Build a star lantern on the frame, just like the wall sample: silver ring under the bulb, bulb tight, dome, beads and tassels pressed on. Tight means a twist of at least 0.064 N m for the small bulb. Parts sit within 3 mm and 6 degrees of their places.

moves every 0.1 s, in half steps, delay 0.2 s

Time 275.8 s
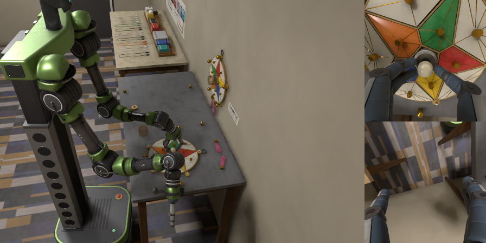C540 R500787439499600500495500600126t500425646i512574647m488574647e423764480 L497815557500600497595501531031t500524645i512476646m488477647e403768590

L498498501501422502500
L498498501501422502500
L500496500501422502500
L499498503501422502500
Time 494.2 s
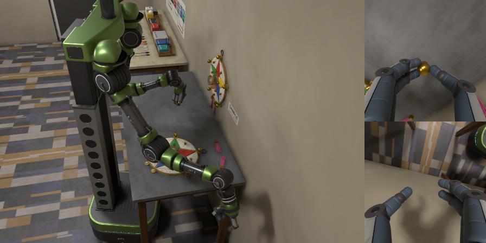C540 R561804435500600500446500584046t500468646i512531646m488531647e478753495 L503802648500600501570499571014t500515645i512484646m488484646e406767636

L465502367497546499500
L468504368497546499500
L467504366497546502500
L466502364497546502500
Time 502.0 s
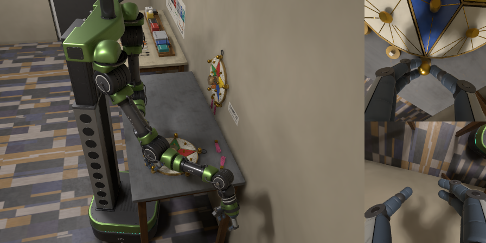C540 R561804435500600500446500584046t500468646i512531646m488531647e478753495 L472820526500600500580500440014t500516645i512485646m488485646e438770621

hold
hold
L497504502
L497506502
L497510502
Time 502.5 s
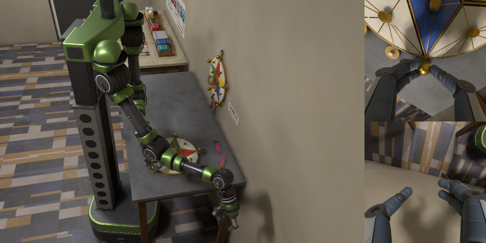C540 R561804435500600500446500584046t500468646i512531646m488531647e478753495 L472820526500600500580500440014t500516645i512485646m488485646e438770621

L498510501
L498510501
L498512504
L498510504
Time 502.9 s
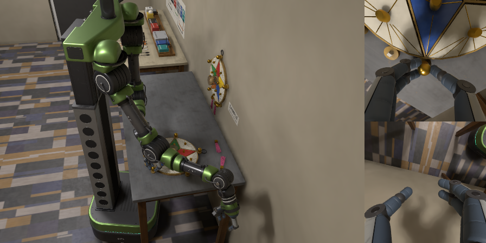C540 R561804435500600500446500584046t500468646i512531646m488531647e478753495 L472822526500600500580500440014t500516645i512485646m488485646e438770620

L498506504
L497506502
hold
hold
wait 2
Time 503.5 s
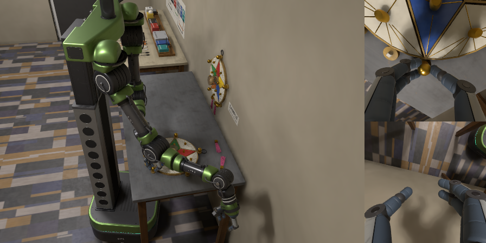C540 R561804435500600500446500584046t500468646i512531646m488531647e478753495 L472822526500600500580500440014t500516645i512485646m488485646e438770621

hold
L497508502
hold
hold
L497506502
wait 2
L497504502
L495502503
L495500503
L495498503
Lt500487495i500509497m500509497
L497496502
hold
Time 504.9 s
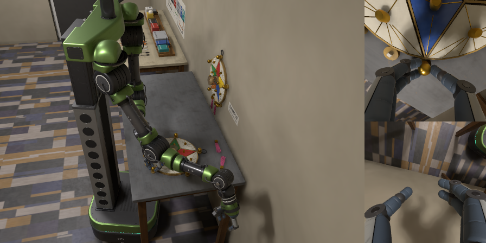C540 R562804434500600500446500584046t500468646i512531646m488531647e478753495 L472822526500600500580500440014t500516645i512486646m488485646e438770621

hold
L498494501
hold
L498494501
hold
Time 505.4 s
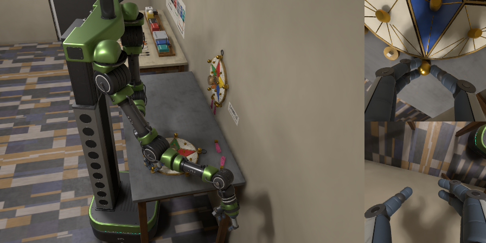C540 R561804435500600500446500584046t500468646i512531646m488531647e478753495 L472821526499600500580500440014t500516645i512485646m488485646e438770621

hold
hold
L498496501
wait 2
Lt500493497i500505498m500505498
L497498502t500501500i500501500m500501500
Lt500502500i500498500m500498500
L498496501t500503500i500497500m500497500
L499488503t500503500i500496500m500496500
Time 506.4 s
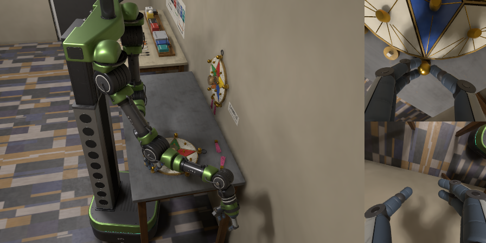C540 R561804435500600500446500584046t500468646i512531646m488531647e478753495 L472821526499600500580500440017t500518646i512484647m488484646e438770621

L499480503t500499500i500500499m500500499
L499470503t500508500i500492500m500492500
L499464503t500511500i500489500m500490500
L501470502m500489501
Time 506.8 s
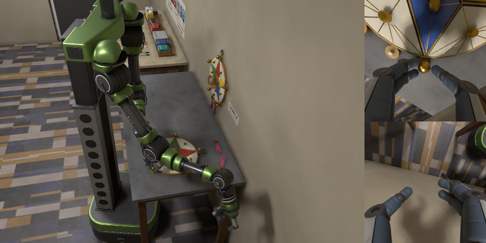C540 R561804435500600500446500584046t500468646i512531646m488531647e478753495 L472819526499600500580500440021t500520646i512482646m488481646e438770621

L499484503
hold
hold
hold
